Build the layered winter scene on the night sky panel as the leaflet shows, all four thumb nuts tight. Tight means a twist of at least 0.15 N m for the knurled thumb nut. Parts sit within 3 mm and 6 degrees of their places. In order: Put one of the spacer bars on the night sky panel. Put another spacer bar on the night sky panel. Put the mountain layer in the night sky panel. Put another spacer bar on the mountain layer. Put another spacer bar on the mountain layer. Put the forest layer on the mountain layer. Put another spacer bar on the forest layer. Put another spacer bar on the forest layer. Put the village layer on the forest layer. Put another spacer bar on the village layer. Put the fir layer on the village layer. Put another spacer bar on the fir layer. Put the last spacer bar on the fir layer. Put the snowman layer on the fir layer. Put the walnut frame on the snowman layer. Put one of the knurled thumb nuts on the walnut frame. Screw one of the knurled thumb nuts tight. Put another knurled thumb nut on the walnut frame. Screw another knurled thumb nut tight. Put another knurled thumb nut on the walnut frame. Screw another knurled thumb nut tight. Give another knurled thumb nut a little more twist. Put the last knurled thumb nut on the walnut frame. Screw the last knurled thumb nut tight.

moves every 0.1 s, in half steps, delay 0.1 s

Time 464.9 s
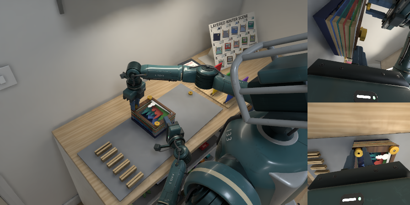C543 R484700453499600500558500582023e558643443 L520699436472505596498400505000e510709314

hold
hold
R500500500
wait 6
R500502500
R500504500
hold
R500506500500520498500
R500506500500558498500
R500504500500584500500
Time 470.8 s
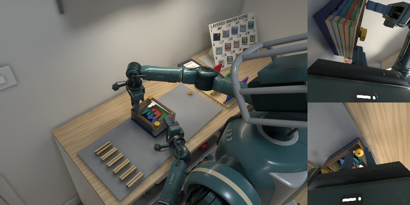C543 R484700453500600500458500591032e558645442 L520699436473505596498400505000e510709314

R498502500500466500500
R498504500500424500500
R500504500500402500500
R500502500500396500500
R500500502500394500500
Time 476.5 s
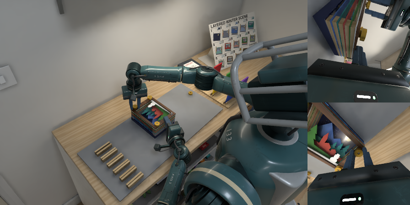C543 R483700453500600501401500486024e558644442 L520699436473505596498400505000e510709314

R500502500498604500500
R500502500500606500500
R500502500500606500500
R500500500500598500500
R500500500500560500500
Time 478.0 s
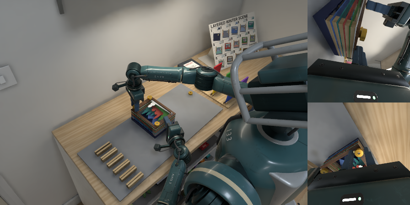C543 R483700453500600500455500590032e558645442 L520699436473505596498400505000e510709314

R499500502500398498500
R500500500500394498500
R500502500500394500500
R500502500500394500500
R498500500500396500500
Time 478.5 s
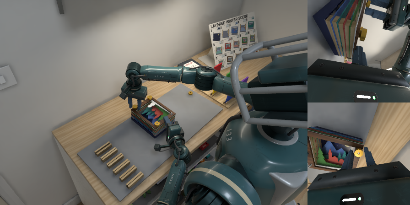C543 R483700453500600500402500519032e557644442 L520699436473505596498400505000e510709314

R498500500500394500500
R500502500500396500500
R500502500500396500500
R499500502500396500500
R499500502500394500500
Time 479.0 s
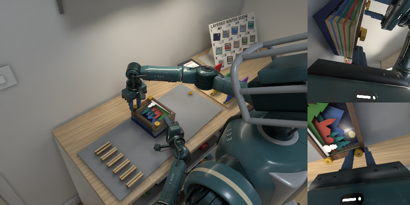C543 R483700453500600501431501428032e557644442 L520699436473505596498400505000e510709314

R498502500500394500500
R500502500500396500500
R500500500500394500500
R499500502500394500500
R499500502500396498500
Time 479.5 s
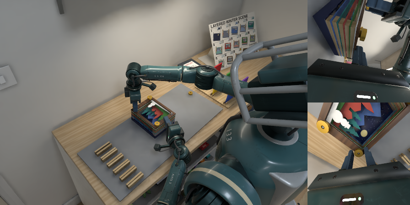C543 R483700452499600501525501403032e558643442 L520699436473505596498400505000e510709314

R500500500500396498500
R500500500500394500500
R500502500500394500500
R500502500500394500500
R498500500500396500500
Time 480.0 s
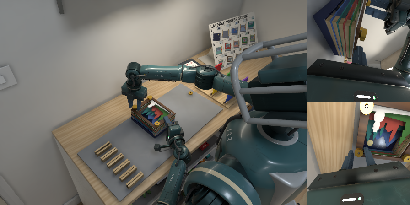C543 R483700452500600500595501469032e557643442 L520699436473505596498400505000e510709314

R500500502500396500500
R500502500500396498500
R500502502500396498500
R500500500500402500500
R500500500500440500500
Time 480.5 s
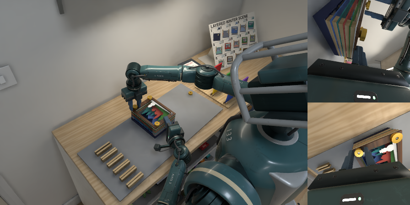C543 R483700452500600500577500564032e557642442 L520699436473505596498400505000e510709314

hold
R498502500
R499502502500500500500
R500502502500500500490
hold
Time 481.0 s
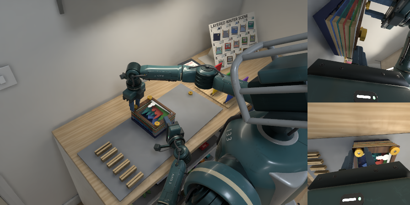C543 R483700453500600500557500582032e557642442 L520699436473505596498400505000e510709314

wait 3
R500502500500500500497
R500502500500500500497
hold
hold
R500502500498544500500
R500502500498590500500
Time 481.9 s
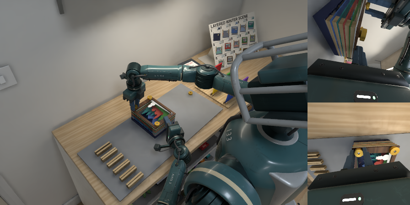C543 R483700453500600500561500579024e558642442 L520699436473505596498400505000e510709314

R500502500500604498500
R500502500500604498500
R500502500500606500500
R500502500500604500500
R500502500500604500500
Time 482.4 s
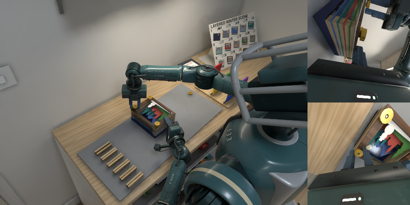C543 R483700452500600500600500492024e557643442 L520699436473505596498400505000e510709314

R500502500500606500500
R500502500500604500500
R500502500500604500500
R498502500500606500500
R498502500500606500500
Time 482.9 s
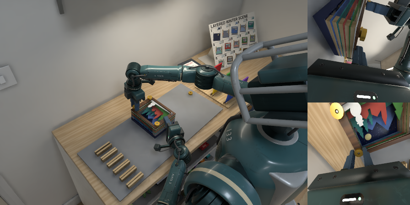C543 R483700452500600500547500412024e557643442 L520699436473505596498400505000e510709314

R498502500500606500500
R498502500500606500500e502510500
R498502500500604500500
R498502500500604500500
R498502500500604500500
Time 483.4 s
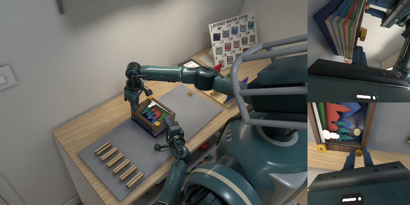C543 R483700453500600500451500413024e557644442 L520699436473505596498400505000e509709314

R498502500500606502500
R500502500500606500500
R500502500500606500500
R500502500500606500500
R500502500500606500500
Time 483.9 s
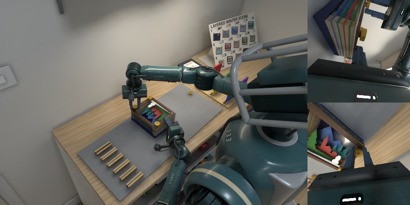C543 R483700453500600501400500496024e557644442 L520699436473505596498400505000e509709314

R500502500500604500500
R500502502500604500500
R499502502498606500500
R500502502498598500500
R498500500500562500500
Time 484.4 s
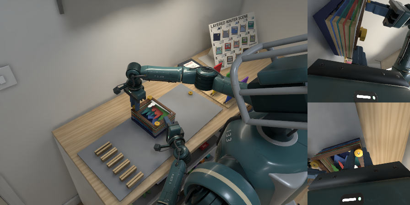C543 R483701453500600500442500582023e558645442 L520699436473505596498400505000e509709314

hold
hold
R498500500500500500500
hold
R498500500500500500509
hold
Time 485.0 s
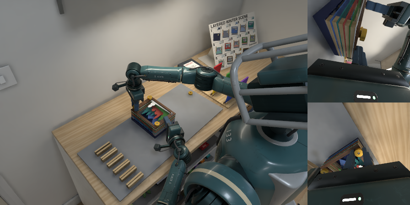C543 R483701453501600500458500591023e557645442 L520699436473505596498400505000e509709314

hold
R500502502
R500502502500492500500
R500502500500456500500
R500502500500416500500
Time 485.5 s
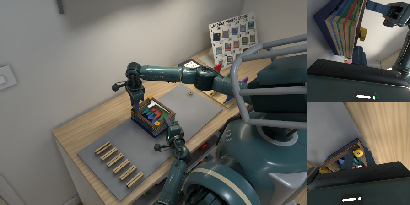C543 R483700453500600500452500587032e557645442 L520699436473505596498400505000e509709314

R500500502500398500500
R500500502500396500500
R498500500500394500500
R498500500500394500500
R500502500500396500500
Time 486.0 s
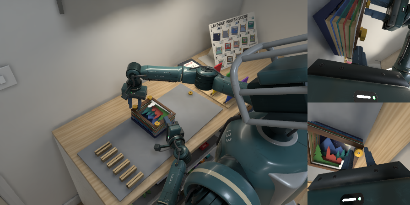C543 R483700453500600500400500509032e558644442 L520699436473505596498400505000e509709314

R500502502500396500500
R499500502500394500500
R498500500500394500500
R500500500500394500500
R500500500500396500500
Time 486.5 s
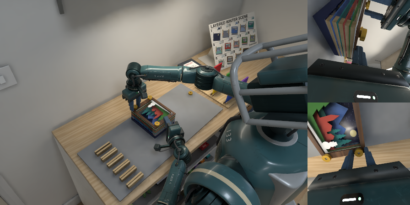C543 R483700453500600500439500421032e557644442 L520699436473505596498400505000e509709314

R498500500500396500500
R498502500500394500500
R500502500500396500500
R500502500500394500500
R500500502500394500500
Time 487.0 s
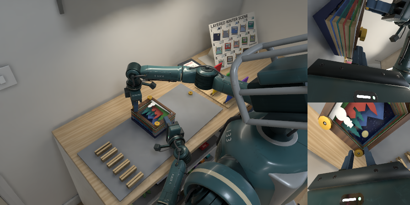C543 R483700452500600500534501406032e557643442 L520699436473505596498400505000e509709314

R500500502500396500500
R500500500500396500500
R498502500500394500500
R498502500500394500500
R500502500500394498500
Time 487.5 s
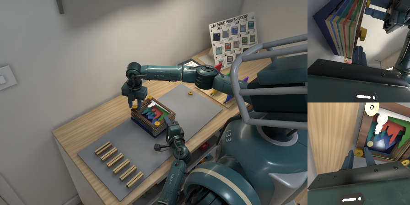C543 R483700452499600500598501479032e558643443 L520699436473505596498400505000e509709314

R500500500500396498500
R500500500500396500500
R500500500500396500500
R499502502500402500500
R498502500500440500500
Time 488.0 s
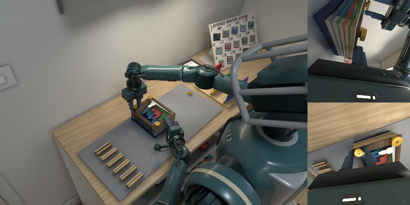C543 R484700452500600500571500571032e557643442 L520699436473505596498400505000e509709314

R500502500500480500500
hold
hold
R500500502500500500490
hold
R498500500
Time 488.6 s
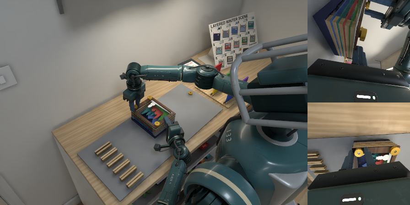C543 R484700453500600500557500582031e558643443 L520699436473505596498400505000e509709314

hold
hold
R498500500500500500497
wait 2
R498500500500546500500
R500502500500590500500
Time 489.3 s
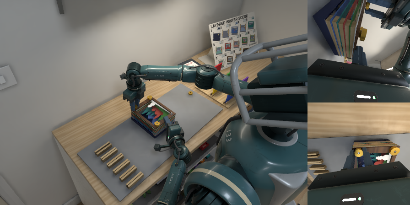C543 R484700453500600500561500579024e557643442 L520699436473505596498400505000e509709314

R500502500500604500500
R500502502500606500500
R498502500500606500500
R500502500500604500500
R500502500500604500500
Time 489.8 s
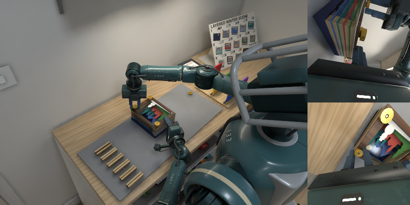C543 R483700452500600500600500492024e557643442 L520699436473505596498400505000e509709314

R500502500498606500500
R500502500498606500500
R500502502500604500500
R500502500500604500500
R500502500500606500500
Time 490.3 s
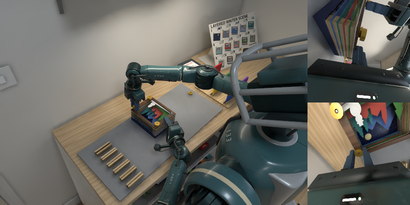C543 R483700452499600500547501412024e557643442 L520699436473505596498400505000e509709314

R500502500500606500500
R500500500500606500500
R500500500500606500500
R500500500500606500500
R500500500498604500500
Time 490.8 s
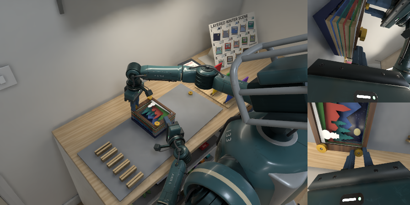C543 R483700453500600501450501413024e558643442 L520699436473505596498400505000e509709314

R500500500498604500500e500510498
R500500500500606500500
R500500500500486500500
hold
hold
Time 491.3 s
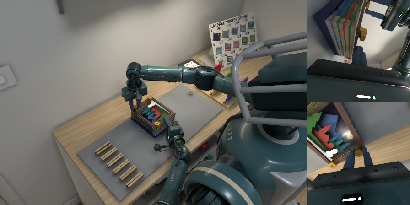C543 R483700453500600500417500444024e558644442 L520699436473505596498400505000e510708313

hold
hold
R500502502500500500490
R500502502500500500490
R500502502500500500490
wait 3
R498502500500504500500
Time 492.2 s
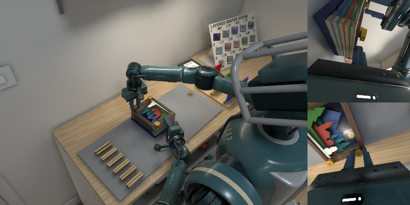C543 R483700453500600500418500442023e558644442 L520699436473505596498400505000e510708314

R498502500500508500500
R499502502500508500500
R500502502500508500500
R500502502500508500500
R500502500500508500500
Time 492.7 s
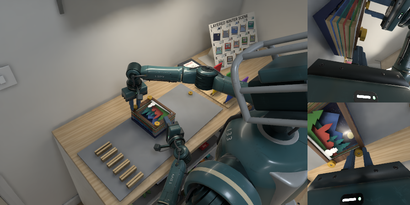C543 R483700453500600501415500448023e558644442 L520699436473505596498400505000e510708314

R500502500500508500500
R500502502500508500500
R500502502500508500500
R500502502500508500500
R500502502498508500500
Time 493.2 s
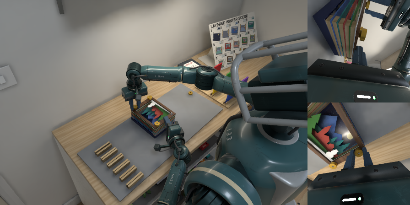C543 R483700453500600501411500454023e558644443 L520699436473505596498400505000e510708314

R500502502498508500500
R499502502500508498500
R499502502500508498500
R500500502500508500500
R500500502500508502500
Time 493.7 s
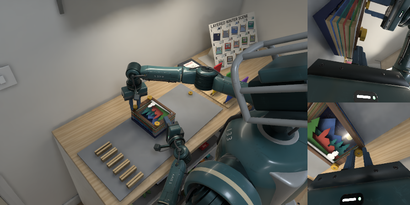C543 R483700453500600500408500461023e557644442 L520699436473505596498400505000e510708314

R500500502500508500500
R500500502500508500500
R500500502500506500500
R500500502500506500500
R500500502500508500500
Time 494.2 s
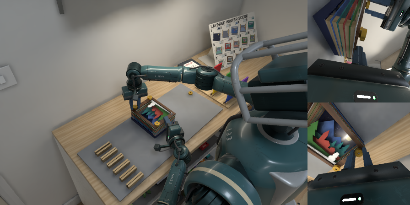C543 R483700453500600500405500468022e558644443 L520699436473505596498400505000e510708314

R500500502500508500500
R500502500500508500500
R500502500500508500500
R500502500500508500500
R500502500500508500500
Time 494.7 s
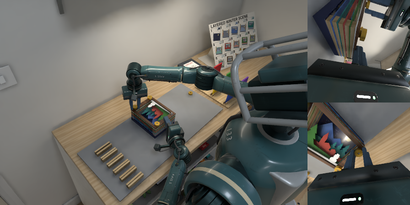C543 R483700453500600500403500475022e558644443 L520699436473505596498400505000e510708314

R500500502500508500500
R500500502500508498500
R500502502500510498500
R500502502500508500500
R500502502500508500500
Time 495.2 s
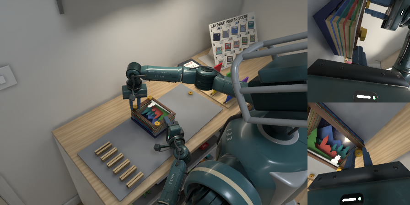C543 R483700453500600500402500482022e558644442 L520699436473505596498400505000e510708314

R500502502500508500500
R500502502500508500500
R500502500500508500500
R500502500500506500500
R500502500500504500500
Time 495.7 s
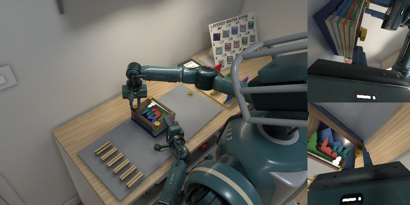C543 R483700453500600500401500489022e558645442 L520699436473505596498400505000e510708314

R500502502500504500500
R500502502500504500500
R500502500500504500500
hold
R500502500500504500500
